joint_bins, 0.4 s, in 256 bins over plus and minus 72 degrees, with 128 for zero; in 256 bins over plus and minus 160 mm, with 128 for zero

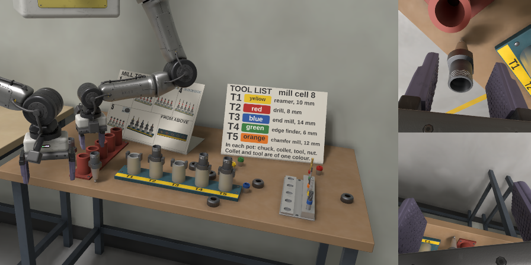R joints 56 36 -90 92 61 -71 75, 481 -180 240, 1 0 -100, -25 -97 0, 94. L joints 16 23 -96 110 14 -86 90, 116 31 136, 0 0 -100, 7 100 0, 53. Torso joints 701. Base. Camera 1420 -342 736, -79 49 -38, 50 86 6

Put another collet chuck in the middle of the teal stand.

128 128 128 128 128 128 128 255 130 128 130 124 132 132 125 144 128 128 128 128
